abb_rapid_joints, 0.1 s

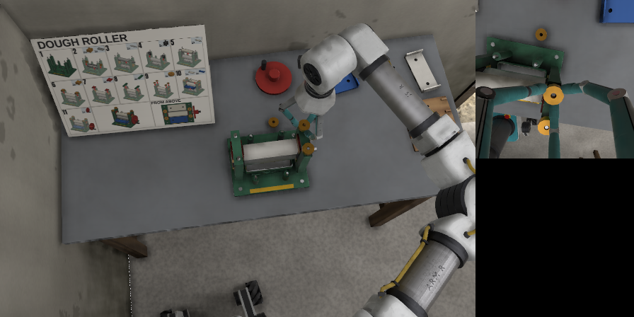R joints 79 66 -72 87 -96 97 -40, 531 -391 178, 0 0 -100, -49 -87 0, 22, tips 0 -19 198, 14 8 198, -15 7 198. Torso joints 375. Base. Camera 182 -110 1179, 30 -9 -95, -30 -95 0
MoveAbsJ [79.1,65.6,-71.9,87.3,-95.8,96.9,-40.3], vmax, fine, tool0;
g_MoveTo 21.5;
Set_thumb [0.0,-18.9,197.8];
Set_index [14.0,7.9,197.5];
Set_middle [-14.7,7.5,198.2];
Set_torso [375.5];
Set_base [0.0,0.0,0.0];

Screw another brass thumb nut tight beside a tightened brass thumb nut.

MoveAbsJ [78.1,65.1,-70.5,87.1,-96.6,97.0,-1.7], vmax, fine, tool0;
g_MoveTo 23.7;
Set_thumb [0.0,9.6,187.2];
Set_index [-13.0,-16.6,182.4];
Set_middle [17.1,-16.5,180.8];
Set_base [0.2,0.0,0.0];
